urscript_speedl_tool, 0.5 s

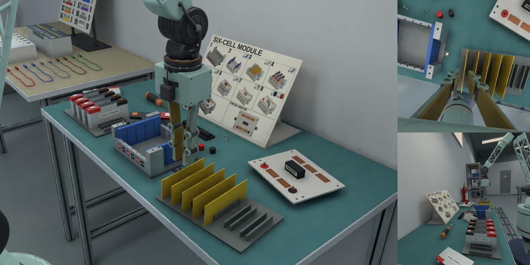R -39 553 940, -1 100 1, 72 2 -69, 24. Camera 668, 0 46 89, 100 0 0

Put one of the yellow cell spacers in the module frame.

speedl(in_tool([0.000, 0.000, 0.017, 0.00, 0.00, 0.00]), a=5)
rq_move(220)
